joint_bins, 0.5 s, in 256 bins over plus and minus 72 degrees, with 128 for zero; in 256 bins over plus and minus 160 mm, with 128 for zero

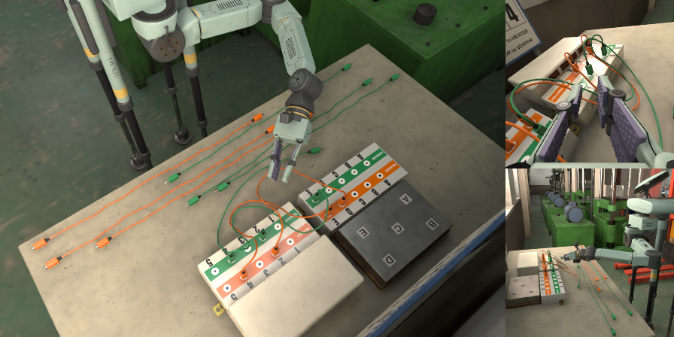R joints -86 88 88 115 46 34 65, 752 23 136, 54 -76 -36, -84 -48 -26, 21. Torso joints 621. Base. Camera 1114 -344 1009, -41 32 -86, 60 80 1

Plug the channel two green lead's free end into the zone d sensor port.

136 138 122 111 128 163 145 45 128 128 128 128
